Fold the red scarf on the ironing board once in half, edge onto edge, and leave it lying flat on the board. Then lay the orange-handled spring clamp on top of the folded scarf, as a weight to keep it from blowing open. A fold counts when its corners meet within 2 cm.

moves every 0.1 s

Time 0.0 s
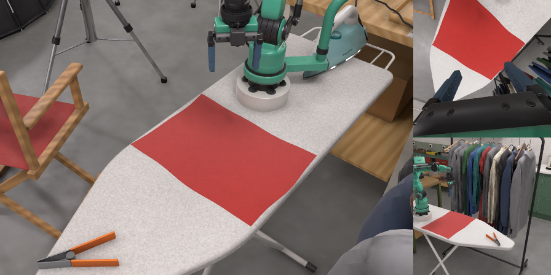C543 R514624434500600500600500507076

hold
R496505502500502500500
R490514505500506500500
R483523508500511499500
R477532511501515499500
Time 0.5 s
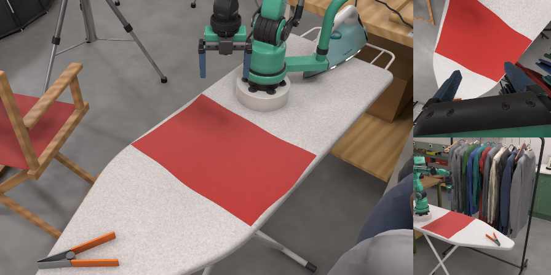C543 R509632437501600500600499494076

R473537513501517499500
R472538513501517499500
R472539513501517500500
R472539514501518500500
R471539514500518499500
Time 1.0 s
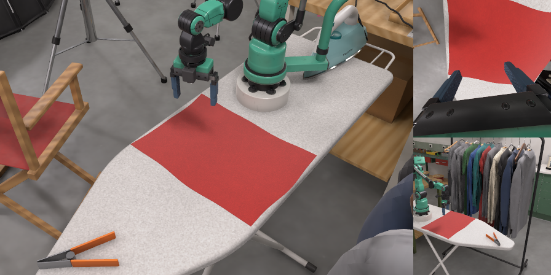C543 R493654445503600501592498461076

R471539514500518499500
R472538513501518500500
R473537513501517500500
R478530511501514499500
R484522508501510499500
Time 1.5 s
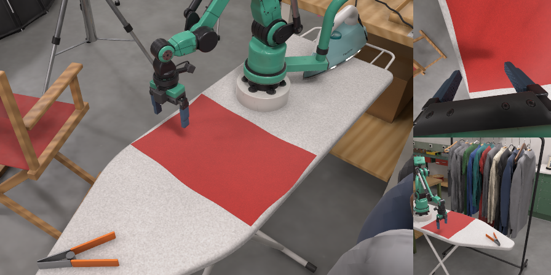C543 R480673452505600500576496436076

R491512504500505500500
R496504501500502501500
R499501500
hold
hold
R500506500499500500500
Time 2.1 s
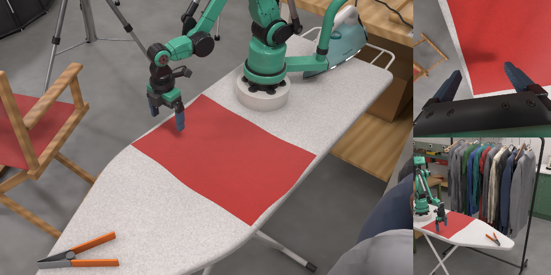C543 R478675452504600500574497433076

R500516501498500502500
R500519501498500502500
R500515500
R500511500
R500507500
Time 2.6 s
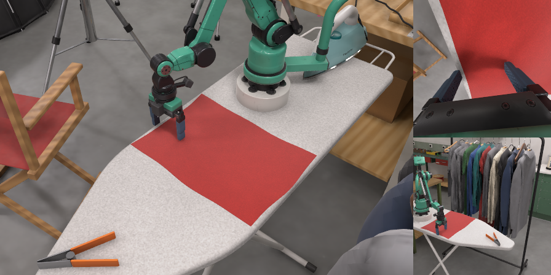C543 R478683453502600498574497433076

R502503498
R504501496
R506501495
R507501494
R507498494498500498500
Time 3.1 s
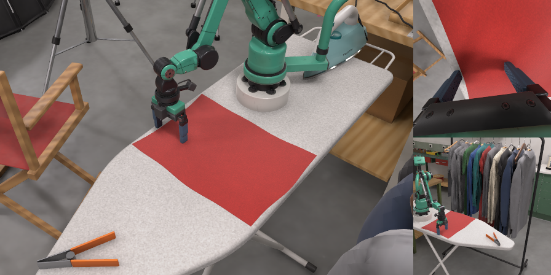C543 R480684451502600499574498433076

R505494496497500497500
R505490496497500496500
R505489496497500496500
R505490495497500497500
R506490495497500497500
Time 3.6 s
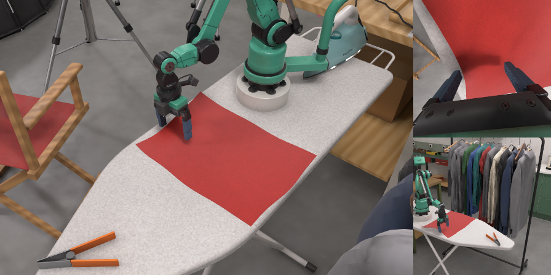C543 R483679448508599493574490433076

R507491494497500496500
R508493493497500496486
R506495494
R504496497499500499460
R500498500500500500460
